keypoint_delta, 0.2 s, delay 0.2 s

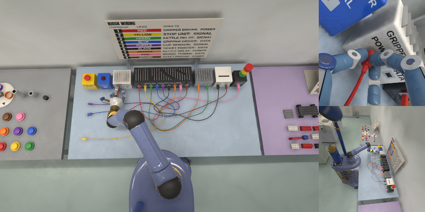R -280 1211 439, 1 33 94, 89 -43 14, 7, tips 0 -15 145, 4 2 140, -11 11 145. Base. Camera 1264, 0 97 26, 100 0 0

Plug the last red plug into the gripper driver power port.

R501473477470510492491498503t500492500i511506503m492502501 B500500500
